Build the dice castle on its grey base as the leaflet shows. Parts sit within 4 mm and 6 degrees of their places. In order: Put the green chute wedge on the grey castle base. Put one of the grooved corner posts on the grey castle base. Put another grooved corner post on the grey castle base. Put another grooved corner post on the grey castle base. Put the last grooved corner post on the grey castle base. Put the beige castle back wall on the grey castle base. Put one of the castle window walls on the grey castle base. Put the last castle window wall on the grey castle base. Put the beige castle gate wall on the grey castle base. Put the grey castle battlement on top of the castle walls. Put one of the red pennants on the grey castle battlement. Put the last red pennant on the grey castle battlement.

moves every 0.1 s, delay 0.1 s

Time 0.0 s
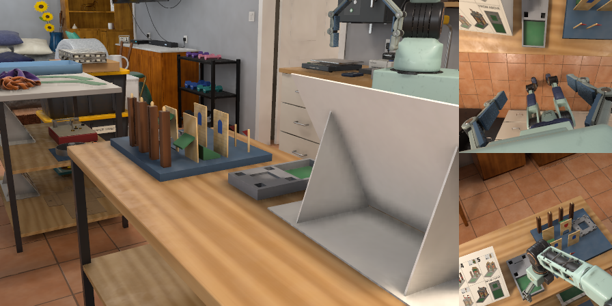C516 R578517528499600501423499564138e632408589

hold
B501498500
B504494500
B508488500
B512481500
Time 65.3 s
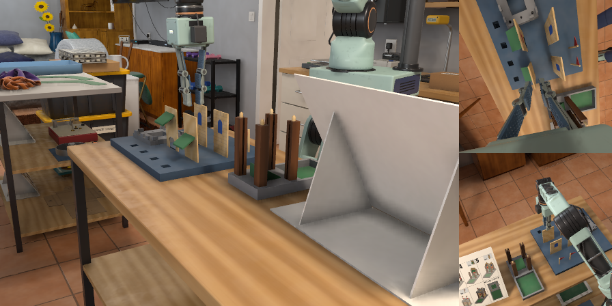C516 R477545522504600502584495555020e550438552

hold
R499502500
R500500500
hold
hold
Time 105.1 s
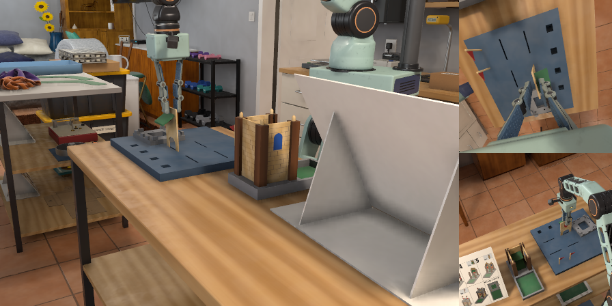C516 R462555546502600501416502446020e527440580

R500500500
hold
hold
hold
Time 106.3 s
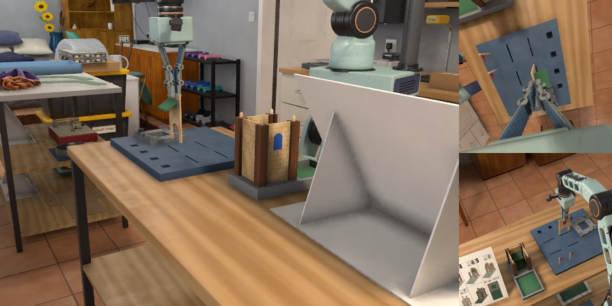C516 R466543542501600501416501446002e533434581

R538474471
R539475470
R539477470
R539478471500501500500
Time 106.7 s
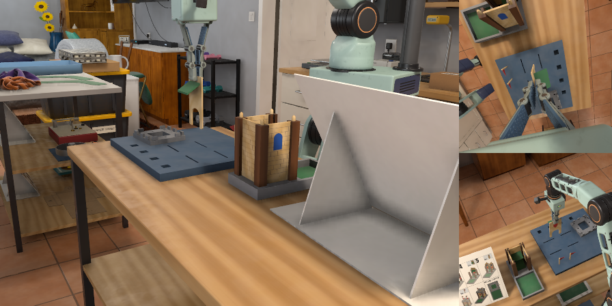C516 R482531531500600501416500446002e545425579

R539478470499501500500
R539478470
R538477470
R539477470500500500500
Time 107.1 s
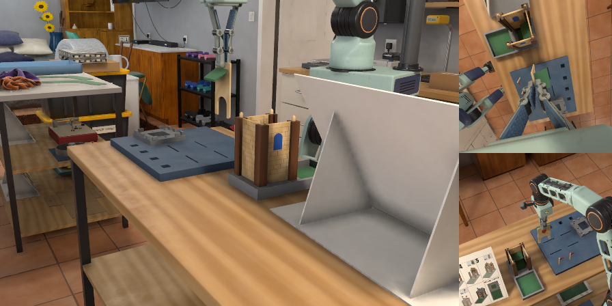C516 R497523520499600500416500447002e555420578

R539477469
R539478468
R538481468499501500500
R537488470
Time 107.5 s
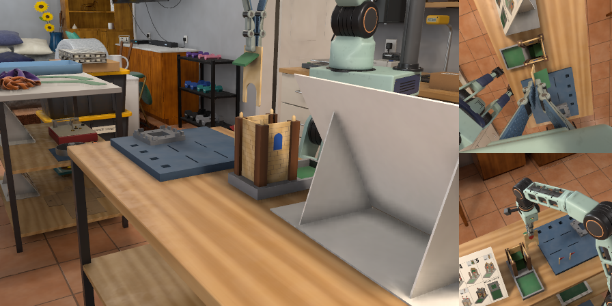C516 R516512505499600500415499447002e562418575

R531500476
R522512482
R511517490
R504516497
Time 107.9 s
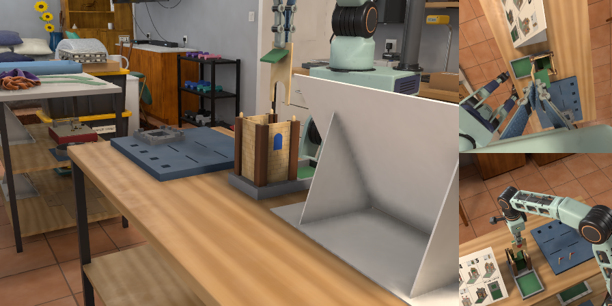C516 R528510495498600500415499447002e566418572

R500510500
hold
hold
hold
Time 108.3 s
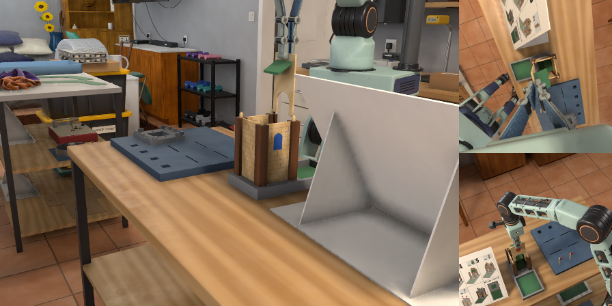C516 R530515493499600499415499447002e565419570

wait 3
R500501500
R499503500
R499505500
R499505500
R500504500
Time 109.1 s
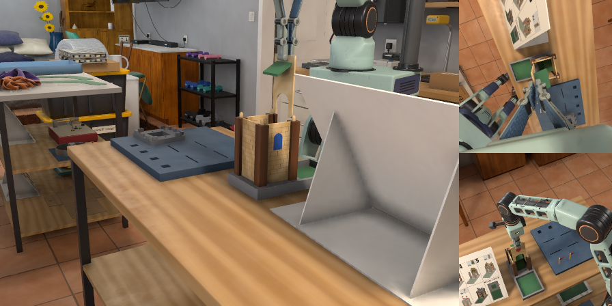C516 R530516493499600499415499447002e565419570

R500504500
R500505500
R500506500
R500504500
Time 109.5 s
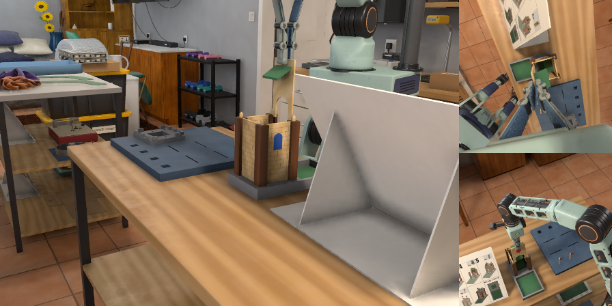C516 R530518493499600499415499447002e564420570

hold
hold
R500507499500500499500
R500515499
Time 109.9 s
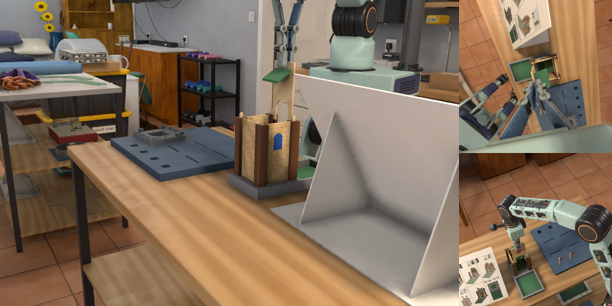C516 R530520493499600499415499447002e564420570

R500523499
R501526500
R501528501
R500528500
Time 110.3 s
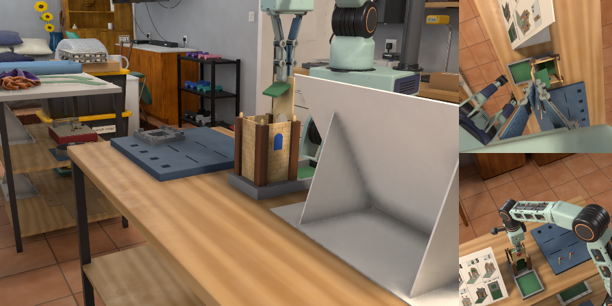C516 R530529493500600500415500447002e562422567

R500528500
R500525500
R501522500
R501520500
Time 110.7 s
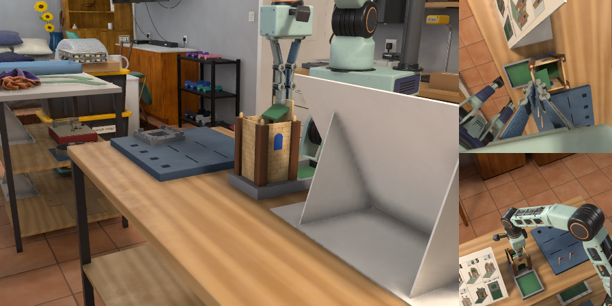C516 R530540493500600500415500447002e560425563

R501517500
R501514499
R501510499
R501508499
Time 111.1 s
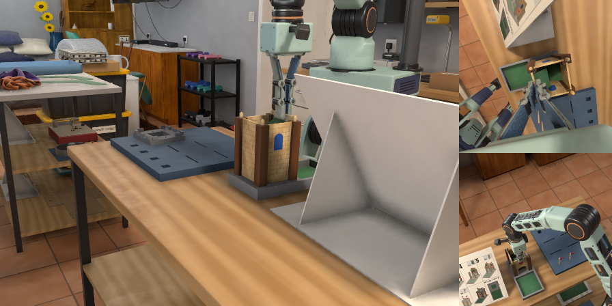C516 R530547493499600500415499447002e558427561

hold
hold
hold
R500500500500500500500
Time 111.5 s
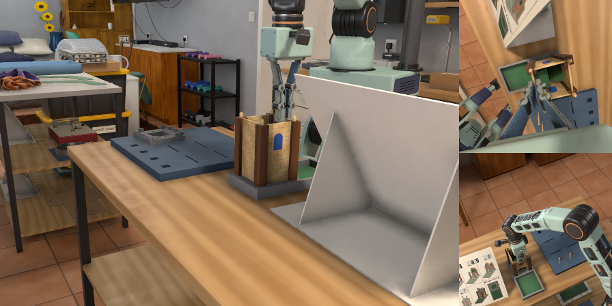C516 R530550493499600500415499447002e558428560

hold
hold
hold
R500500500500500500514
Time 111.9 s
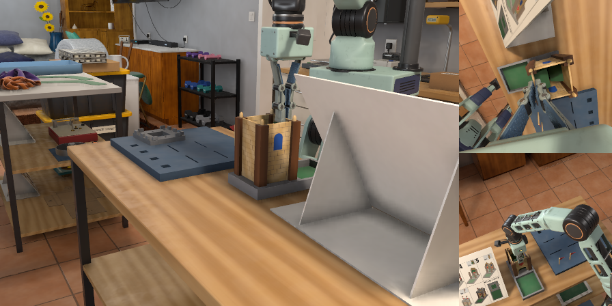C516 R530550493499600500415499447002e558428560

R500500500500500500510
hold
hold
hold
hold
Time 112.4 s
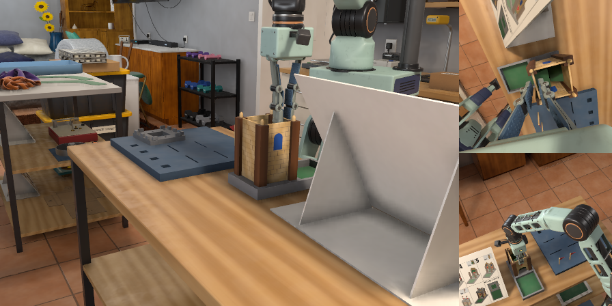C516 R530550493499600500415499447016e558428560

R501490500500500499500
R499480502499501499540
R490476510499505500540
R480480519500510500540
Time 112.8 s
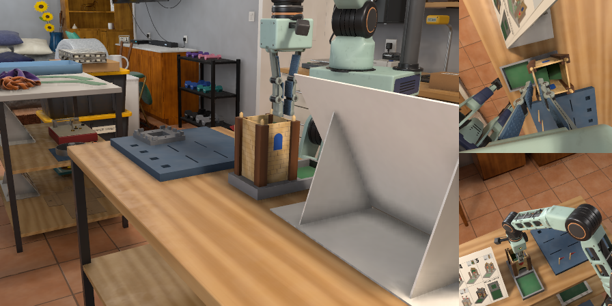C516 R530544494500600499414499449018e559426562

R471491527501515500540
R466503533501518500540
R463511536500519500540
R463513537500519500540
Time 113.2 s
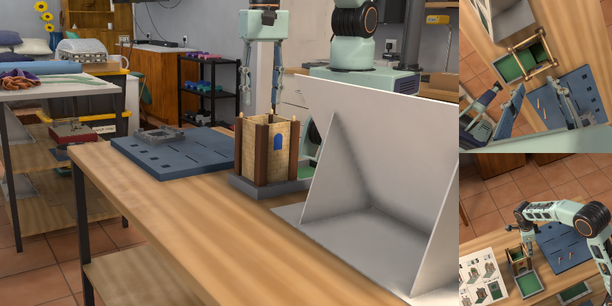C516 R519541504499600500406499466056e558423568

R464516538500519500540
R465517536500518500540
R465517536501518500540
R465516535501519501540
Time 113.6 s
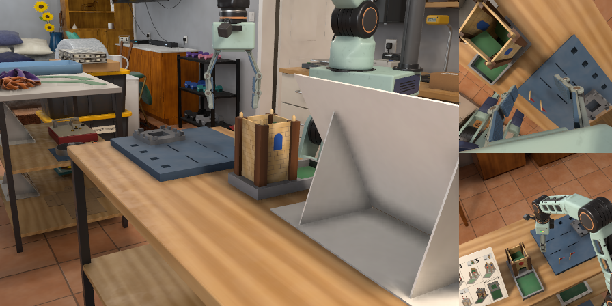C516 R502548520500600500400500494091e551424572

R465516534500519501529
R464516534500519501500
R464516534500519501500
R465516535500519500500
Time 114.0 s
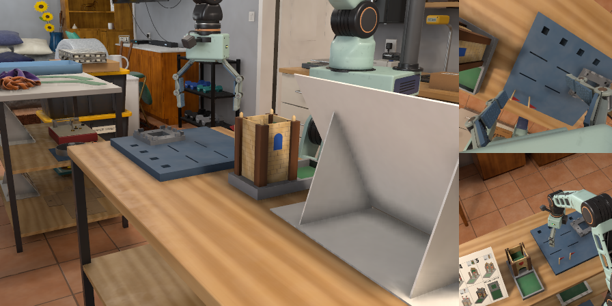C516 R485556536499600500403499526134e543428574

R464515536500518500500
R465514536500518501500
R464515536501519501500
R465515535500519501500
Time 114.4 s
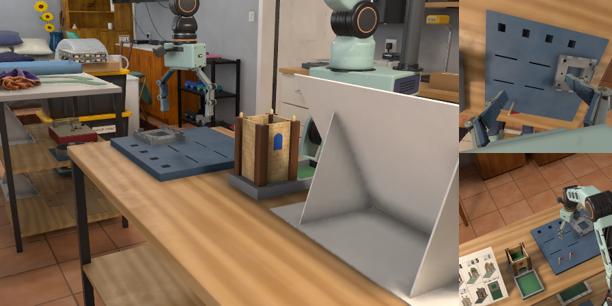C516 R469562551500600501415499552134e534435577

R465516535500518501500
R467517534500517501500
R473517528500514501500
R479517522500511501500
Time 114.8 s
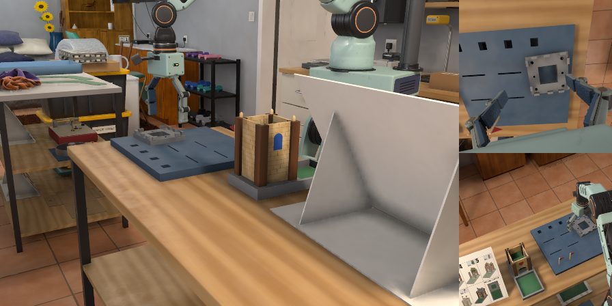C516 R454569566500600501432499573134e524444580

R487516514500507501500
R493515507500504501500
R497509502
hold
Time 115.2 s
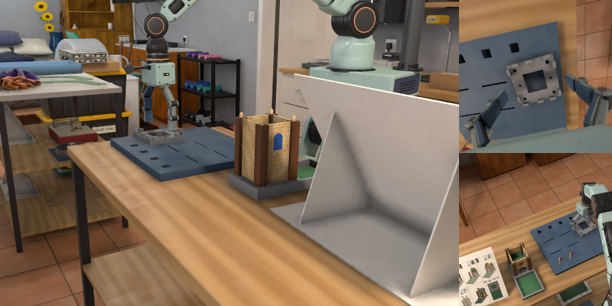C516 R448576571499600501439499579134e518450582

hold
hold
hold
R499505499
R499511498
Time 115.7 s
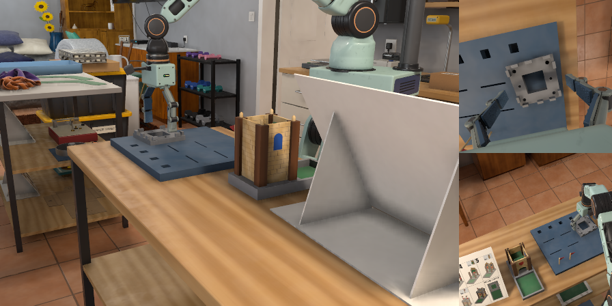C516 R448576571499600501439499579134e518451582

R499514499
R500512500
R500507500
hold
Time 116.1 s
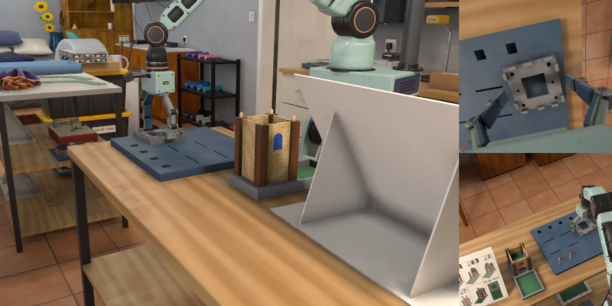C516 R448582571499600501439499579134e516454582

hold
R500499500500500500460
R500500500500500500460
R500500500500500500460
